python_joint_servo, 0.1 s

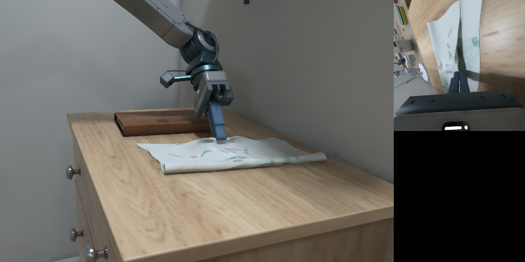R joints 2 78 -43 70 5 61 26, 512 -359 826, -53 -43 -73, 58 44 -68, 2. Torso joints 580. Camera -169 -575 1027, 90 35 -26, 37 -93 4
arm.servo_j([0.038, 1.362, -0.749, 1.216, 0.092, 1.071, 0.459])
arm.gripper.move(0.002)
torso.move(0.580)

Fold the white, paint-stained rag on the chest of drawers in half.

arm.servo_j([0.039, 1.363, -0.721, 1.161, 0.114, 1.106, 0.467])
arm.gripper.move(0.000)
